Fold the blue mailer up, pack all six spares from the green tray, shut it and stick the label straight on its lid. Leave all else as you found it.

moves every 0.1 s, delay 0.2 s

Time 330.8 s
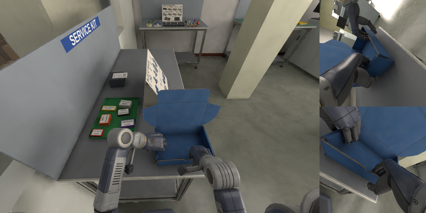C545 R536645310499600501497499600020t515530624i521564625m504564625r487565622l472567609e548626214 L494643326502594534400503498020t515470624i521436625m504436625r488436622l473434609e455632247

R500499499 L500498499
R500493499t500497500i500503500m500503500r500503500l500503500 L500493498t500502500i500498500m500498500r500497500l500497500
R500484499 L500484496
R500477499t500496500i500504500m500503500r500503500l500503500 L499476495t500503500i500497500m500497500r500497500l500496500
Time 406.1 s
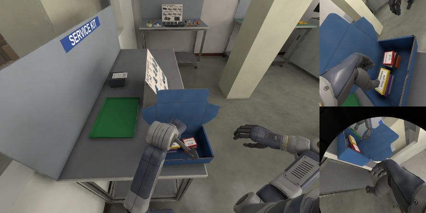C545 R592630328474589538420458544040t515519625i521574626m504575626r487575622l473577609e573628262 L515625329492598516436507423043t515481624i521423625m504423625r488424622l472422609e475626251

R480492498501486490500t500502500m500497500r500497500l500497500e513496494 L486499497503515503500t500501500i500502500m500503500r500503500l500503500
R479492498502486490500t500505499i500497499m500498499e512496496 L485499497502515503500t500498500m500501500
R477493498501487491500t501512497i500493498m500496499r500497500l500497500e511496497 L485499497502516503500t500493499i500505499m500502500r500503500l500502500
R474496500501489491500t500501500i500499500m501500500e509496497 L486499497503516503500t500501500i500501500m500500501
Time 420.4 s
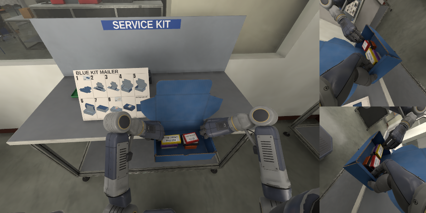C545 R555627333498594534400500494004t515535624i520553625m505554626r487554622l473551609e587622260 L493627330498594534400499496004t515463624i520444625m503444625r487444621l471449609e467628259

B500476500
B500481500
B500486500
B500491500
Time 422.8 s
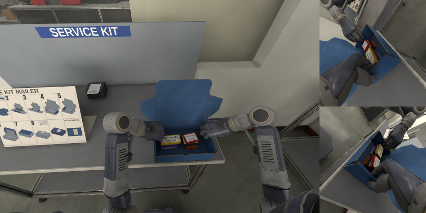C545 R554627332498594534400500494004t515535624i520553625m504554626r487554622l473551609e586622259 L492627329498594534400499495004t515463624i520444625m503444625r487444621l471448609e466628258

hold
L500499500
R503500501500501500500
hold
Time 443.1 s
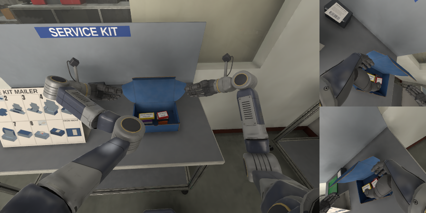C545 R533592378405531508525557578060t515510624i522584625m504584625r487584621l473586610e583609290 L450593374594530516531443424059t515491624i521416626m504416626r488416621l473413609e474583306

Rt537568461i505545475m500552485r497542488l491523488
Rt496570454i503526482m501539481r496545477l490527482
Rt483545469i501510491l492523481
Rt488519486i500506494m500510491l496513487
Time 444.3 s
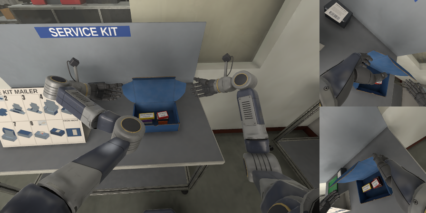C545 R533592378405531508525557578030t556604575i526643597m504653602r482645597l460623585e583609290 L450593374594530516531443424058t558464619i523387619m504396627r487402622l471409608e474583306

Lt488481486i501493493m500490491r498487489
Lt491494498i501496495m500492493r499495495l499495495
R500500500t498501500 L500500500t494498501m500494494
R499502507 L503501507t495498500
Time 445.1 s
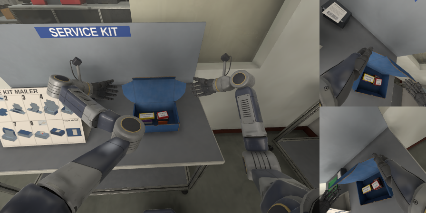C545 R533594382405531507525557579029t555604575i526643597m504653602r482645598l460623585e582607292 L452593378594530516531443424029t555396575i527356596m504349605r482355598l460377585e473582307

R491501519t499500500 L505501520m500499499
R492500513t498501500 L506501514m500501501l500500501
R493500506t498501500 L506501507
R492500495t500501500 L507499496m500501500
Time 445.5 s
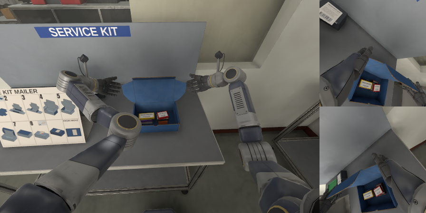C545 R530595392405531507524557579030t557603574i526643597m504653602r482645598l460623585e580603298 L453595388594530516531443424030t555396574i527356596m504345600r482355598l460377584e471581308

R492499487t499500500 L509498488m500500499
R493498484t501500500 L508498484m500500499l500500499
R494497485t499500500 L506497484
R495498485t501500500 L505498485m500500501l500500499
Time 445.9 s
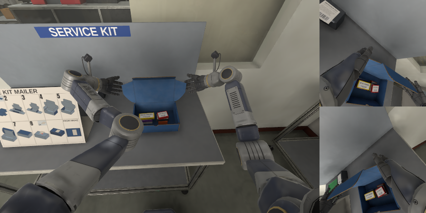C545 R527595391405531507525557579029t556604574i526643597m504653602r482645598l460623585e578604297 L457595388594530517532443424029t555396574i527356596m504347602r482355598l460377585e473581307

R495498484t499500500r501497503 L505499485e511501495
R494497482e503506492 L506499484
R492497480500499501500r500497502e503506492 L507498483
R489497481t501500500 L510498483i500501501
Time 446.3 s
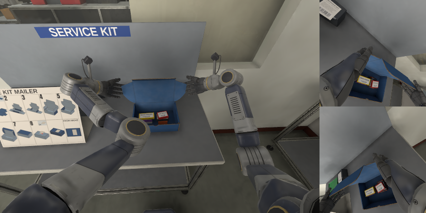C545 R525594385405531508525556579030t556604574i526643597m504653602r482647596l460623585e579607294 L459594381594530517532443424030t555396574i527356596m505345601r482355598l460377585e478582304

R485498483 L514498485i499501502m500503504
R482498484r502495506 L518498487m500505506
R480499485m501496504r503493508 L520500487m502507509
R481500488500499503500m501496505r504493509 L520501489500501497500i498504505m503508509
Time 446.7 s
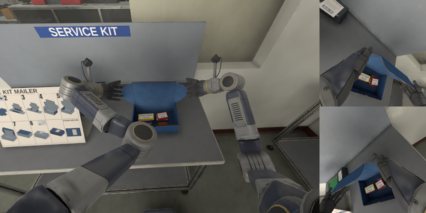C545 R522594378406532509527556578031t556604574i526643597m503656598r480649591l460623585e579610291 L462593375593531519534444425033t555396574i528355595m503341595r482355598l460377585e483584300

R483501491499500504500m501497503r505493508 L518502493500500496500i497504505m503506507r501497497
R485502493499501505500m500500501r504494507 L515503495499500495500m503506506
R487502493499501505500m500501499 L513503495498499494500i496504504m502506506
R489501493499501505500 L511503495499499495500r500494494
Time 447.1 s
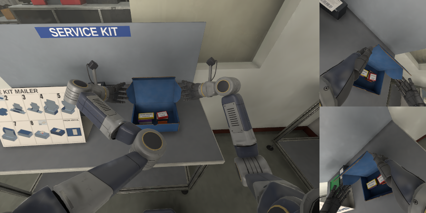C545 R516593374405530510526557578029t556604574i526644597m505652603r482644597l460623585e577613290 L469593371593530520534444425031t555396574i529355595m504345600r482360602l460377585e490586296

R492501493499502504500 L510503495499499495500i496503503
Rr499499502 Li496503504m499506507
Rm499500500r499500501 Lm498506507r500493491
R499500500r499501500 Li497504504m497506507r501492491
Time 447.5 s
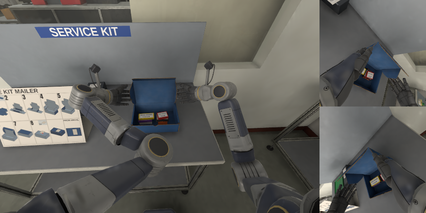C545 R512594371404524513526560576030t556604574i526644597m505654602r485641601l460623585e575616287 L473593369594525525535441427030t555396574i527356596m507346600r483360604l460377585e494586291

Rr498502499 Li498504504m497506508r501492490
Ri501500500m500499501 Lm497505506r500495494
Rr499501498 Li500501502r499502502
Li502499499m498504504r499501501
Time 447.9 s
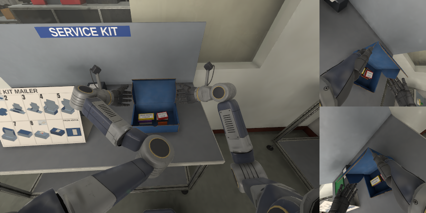C545 R512594371404524513525560576030t556604574i526644597m504654601r483643600l460623585e574616286 L474594369594524524534440427027t555396574i524359599m505349604r483352594l460377585e494586291

Rr499502497 Li502498497
Li502498497m498503503r500501500
Rr499503496 Li501498498m498503502r500501500
Rr500503495 Lm499502502r500501500e491516498
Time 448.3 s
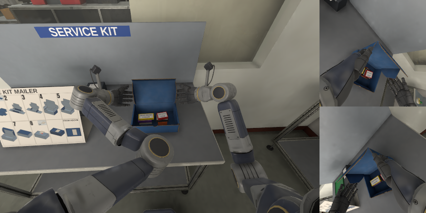C545 R512594371404524513525560576030t556604574i527644596m504654601r483643601l460623585e574617286 L474594369594523524533440427027t555396574i526359599m504350606r483357600l460377585e494586291

Ri500499501r500503495 Lm499501501r500496495e483531496
Rm500499502r500503495 Lm500500499e478535495
Rr500501497 Lm499501500e476533495
Rr500501499 Lm499500499e474530495
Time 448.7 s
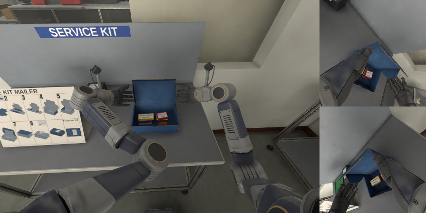C545 R511594370404524513525560576030t556604574i527644596m504654601r482643600l460623585e574617286 L474594369594524523533440427028t555396574i527356597m504349605r483360604l460377585e490593290

Rm501498502r500499500 Lm500501501e473527495
Rr500502497 Lm500502502e472524495
Rm501499500r500502497 Le471522495
Rr500502498 Lr499497495e470519495
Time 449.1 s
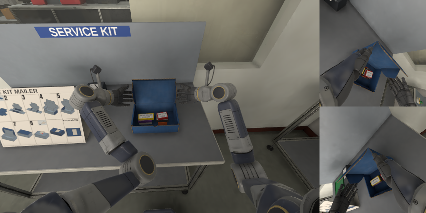C545 R512594371404524513525560576030t556604574i527644596m504654602r482643600l460623585e574617286 L474594369594524523533440427029t555396574i527357597m504348602r483358601l460377585e479607287

Rm501498501 Le470516495
Le470514495
Rm500497503 Lr500497496e471512496
Lr500501500e472510496
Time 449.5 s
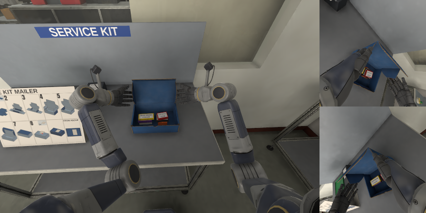C545 R512594371404524513525560576030t556604574i527644596m505654601r482645597l460623585e574617286 L474594369594524523533440427029t555396574i527357597m504348603r483358601l460377585e467616285

Lm500502503r500497496e479506497
Ri499499502
Lm500501502
Lm500499500
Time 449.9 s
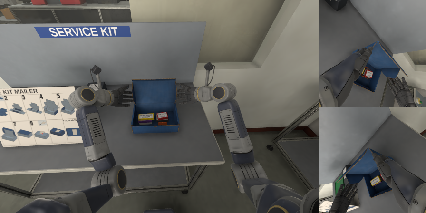C545 R512594371404524513525560576030t556604574i527644596m504653601r482645597l460623585e574617286 L474594369594524523533440427029t555396574i527357597m504348603r483359603l460377585e455620283

Ri500498502m500498503 Lr500501500
Ri500499501 Lm500499499r500497496
Ri500499500m500498503 L500500498
R498501496 L500501496m500501501r500495493
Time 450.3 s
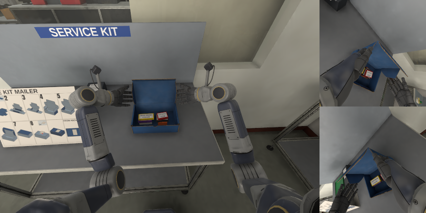C545 R512594371404524513525560576029t556604574i526644597m504653602r482645597l460623585e574617286 L474594369594523523533440427030t555396574i527356597m504346602r483358602l460377585e455620283

R498503494m500499502 L500502494500501500500m500501501
R499504492500498501500i500499501 L501503492500502500500r500501500
R499505490i500498502 L502504490m499500499r500501500
R499506489500498500500 L502506489500502499500m499501500r499497496
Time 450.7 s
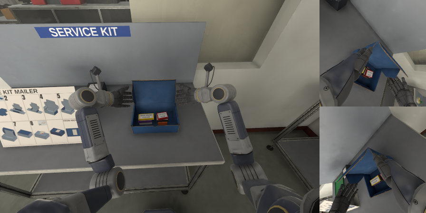C545 R511595370404524513525560576029t556604574i527643597m505653602r482645597l460623585e574617285 L474595368594524523533440427030t555396574i527356597m505347602r483357601l460377585e455621282

R500508488500498500500m499497503 L501508488500502499500m499500499
R501508488500498501500i499498502 L500508488501502500500m499499498
R501508488500498501500 L499508489501502500500
R500508489501498500500i499498502m499500500 L499509490500502499500r500497496
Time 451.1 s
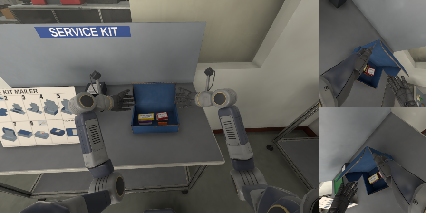C545 R512598365404524511524560577029t556604574i527642597m505653603r482645597l460623585e573620281 L474597363595523521531440426029t555396574i527356597m505348604r483359602l460377585e454623278

R500509491500498500500i500499502 L500509490500502499500m499497495
R501510492500498500500m500502498 L500510490500502500500m500497496
R501510492500498500500i500500501 L499510491
R501510492500498500500i500502498 L499510492500501500500
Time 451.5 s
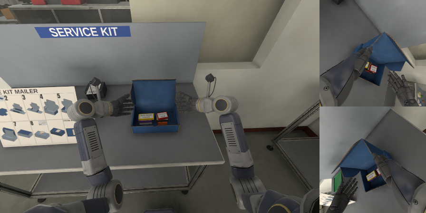C545 R512602361403523509522559577028t556604574i526642598m504652604r482645597l460623585e572623276 L474602359596523519529441425028t555396574i527356596m504349605r483358601l460377585e454626273

R501510492501498500500i500502497 L499510493501502500500
R501510494 L499509494
R500509495500499500500i500501499 L498509495500501500500
R500508496 L499507496500501500500
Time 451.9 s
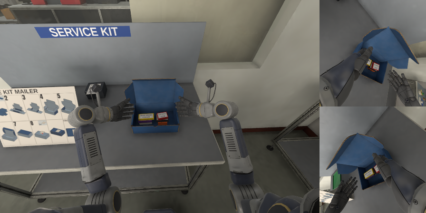C545 R513607358403523506519559578029t556604574i526642598m504654602r482645597l460623585e570626271 L474606356596523516527441424028t555396574i527356597m504349605r483358601l460377585e453628268

R500506497500499500500 L499506497
hold
hold
hold
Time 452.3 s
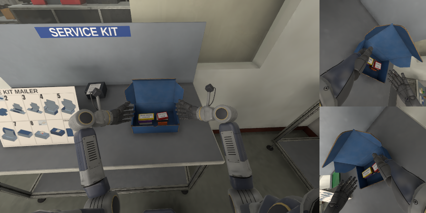C545 R513610356403523505518559579030t556604574i527644597m504654602r482645597l460623585e569627268 L474610354596523515526441424028t555396574i527356597m504349605r483358601l460377585e452629265

hold
hold
L501499499
hold
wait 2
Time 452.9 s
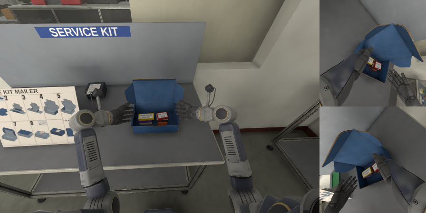C545 R513610356403523505518559579030t556604574i527643597m504654602r482645597l460623585e569627268 L474610354596523515526441424028t555396574i527356597m504349605r483358601l460377585e452629265

Rt503498501i500498502
Rt518481511i498490510m500494505r500498502
Rt521452530i496478520m500479516r502489511l502497504
Rt500425543i495469522m500465519r503477518l505493508
Rt456411539i497477514m500464515r504473518l509487513
Rt441430521i498484508m500477508r503480511l509485512
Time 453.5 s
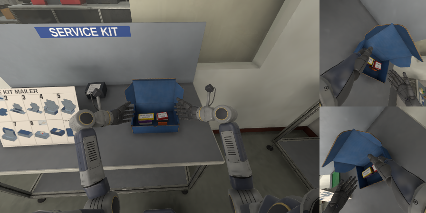C545 R513610356403523505518559579039t573586586i525633607m504645610r483642601l461623586e569627268 L474610354596523515526441423028t555396574i527356597m504349605r483358601l460377585e452629265

Rt459461504m500488503r502484506
Rt484481497r501490503l503494504
Rt492492498l501499501
Rl501500501 Lt503502501i500502502r500499498
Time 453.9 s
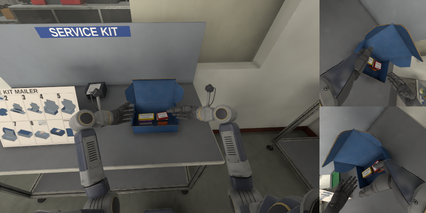C545 R513610356403523505518559579096t523495625i521606624m504609625r487613620l471606600e569627268 L474610354596523515526441423028t555396574i527356597m504349605r483358601l460377585e452629265

Lt519519511i498510510m500501500l500500501
Lt522548530i496522520m500514512r501504504l502502503
Lt500575543i495530522m500535518r503519513l505508510
Lt456589540i497522515m500537515r504526516l509515515
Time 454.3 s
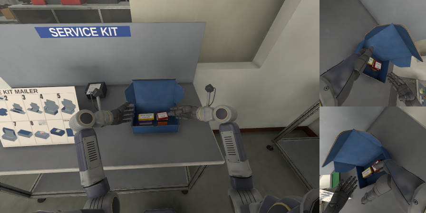C545 R513610356403523505518559579096t516487623i521606624m504607625r487607621l472605602e569627268 L474610354596523515526441423031t561400577i526360600m504350606r483360603l460377585e452629265

Lt442570521i498517509m500525506r503523512l509515513
Lt460539505m500510501r502513505
Lt484519497m500504500r501508502l503504503
Lt491508497m500503499
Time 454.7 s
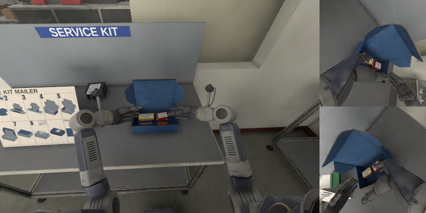C545 R513610356403523505518559579096t516487623i521606624m504607625r487607621l472604603e569627268 L474610354596523515526441423090t537494626i522389622m504389626r487385620l469392599e452629265

hold
R502498500501499499500t500502501i500498501m500498500r500498500l500499500 L498498500501502501500t495499500i500502501m500502500r500503500l501501501
R506494503503496497500e510494508 L494495503503504503500l500501501
R511490507506494496500t500503501i500499500m500499500r500496500l500498501e514491514 L489491506505506505500t500495502i500504501m500501500r500505500l500503502
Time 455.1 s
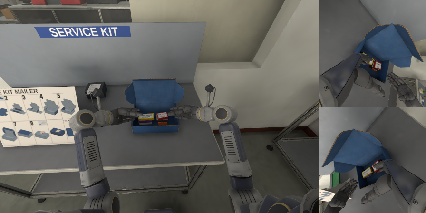C545 R513610356403523505518559579096t516487623i521606624m504607625r487607621l472604603e569627268 L474610354596523515526441423096t517513623i521394624m504394625r488393621l472395602e452629265

R515487510508492494500t500510502i500496501m500497500e515488517 L485488507507508507500t500491503i500506502m500501500r500503500
R517485511509491493500t500506501i500495501r500496500l499499501e516485520 L483485509508510508500t500495501i500503501m500503500r500503500l500502501
R518484512510490492500i500495501m500495500r500496500 L482483510509511509500t500497500i500504500m500505500r500504500l500503502
R518484512510489492500t499502499i500495500m500495500r500494500l500497501 L481483510509511509500t500499499i500502499m500510500r500505500
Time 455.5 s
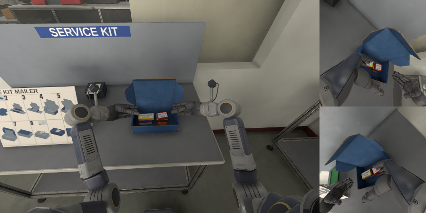C545 R517607359404529499515551585096t515492624i521603625m504605625r488603621l473599605e574624273 L470607357595529509523449417095t515507625i521399626m504395625r488398621l472398604e451627272

R518482511511488492500t499503500i500496500m500495500r500494500 L481482510509511509500t500498499i500502499m500505500r500505500
R517482511511489492500t500504500i500497500m500495500r500494500 L481482510509511510500t500497500i500503500m500505500r500505500l500505502
R516483512511489492500t500504500i500496500m500495500r500495500l500497502 L481483509510511510500t500495500i500505500m500505500r500505500l500505502
R514484513510489492500t500504500m500495500r500494500l500495502 L483486510510511509500t500495500i500505500r500505500l500505502
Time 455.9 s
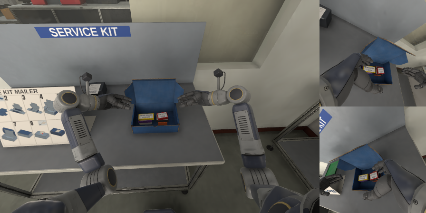C545 R526601364410542488505536593084t515498625i521596626m504599625r488596621l473596606e581616282 L461600361591541497514463408084t515503624i521403625m504404625r488403621l472403606e446620285

R511486513510489492500t500503500i500497500m500495500 L487489512509511509500t500496500i500504500m500505500r500505500
R508490514511489492500t500504500i500496500m500495500r500496500l500496501 L490491514509511509500t500496500i500504500m500505500r500505500l500501500
R505493515511489492500m500495500l500498501 L492494515510511509500t500496500i500504500
R504495515511490492500t500504500i500497500m500495500r500497500l500498501 L494496515510510509500t500496500i500504500m500504500r500503500l500501500
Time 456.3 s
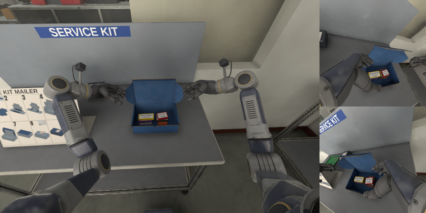C545 R532594370419555481492521597075t515503625i521592626m504592625r488589621l473591608e586606290 L454594366583555489502478402073t515497624i521409625m504409625r488409621l473410609e440612294

R503496515511490492500t500503500i500497500 L494497514510510509500t500496500i500502500m500501500
R503496515511489491500t500504500i500496500m500496500r500497500l500497500 L495497514510511510500t500487500i500506500m500504500r500503500l499499499
R503496515511489491500 L496496515510511510500t500497500i500501500m500501500
R502498516510489492500t500504500i501496500m499497500r500497500l500497500 L496497516510510509500t500489499i500507500m500505499r500503500l499499499
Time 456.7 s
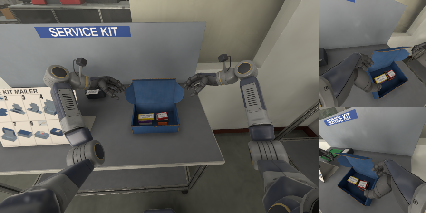C545 R535593377430568479477507597065t515507625i520588626m504586625r488586621l473589609e586598297 L451593373572568485487492401064t515493625i521413626m504414625r488413621l474415610e435605299

R501500517510490492500i500499500 L497499517510510509500t500503500i500502500m499502500l499499499
R498503519511490492500t500510499i500495499m500497499r500496500l500496500 L499503520510511509500t500501500i501500500r500504500l499498498
R494510523511489492500t500499500i500500499m500499500 L502510524509511509500t500497500i500502500m500502500l499500498
R491515524510490492500t500506500i500496500m500497500r500495500l500496500 L505515525509509509500t500497500i500504500m500503500r500503500l499496498
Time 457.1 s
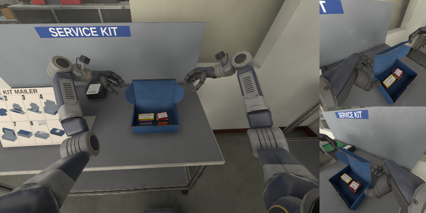C545 R537593385443579479461496592057t515511625i521583626m504583625r488583621l473585609e585590304 L449593380559580485470504405050t515483624i521419626m504418625r488416621l473418611e432597304

R487518522509492493500t500501500i500497500r500497500 L509518523508508508500t500494500r500504500l500503499
R484517516507494495500t500506499m500499500 L513517516506506505500t501483497i500510499m500506499
R483514507504497497500t501515497i500492499m500496499 L516514508504503503500t500497500i500502500m500501500l500504500
R483509499502499499500t500502500i500499500m500499500 L517509502t499506500i500499500m500501500
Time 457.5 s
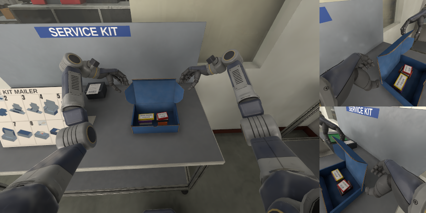C545 R534599396455588483447489584049t515516625i521580625m504580625r488578621l473580609e578583310 L450600391545588487455511411046t516482624i521422626m504420625r488421621l472416609e431589308

R484504496t500495501i500500501m500498501 L517505498
R485502495501500500500m500499501e497503500 L516502497
R485501495m500499500e499503500 L514501497501500500500t500503500
R487500495501500500500t500498500e498504499 L513500497502500500500
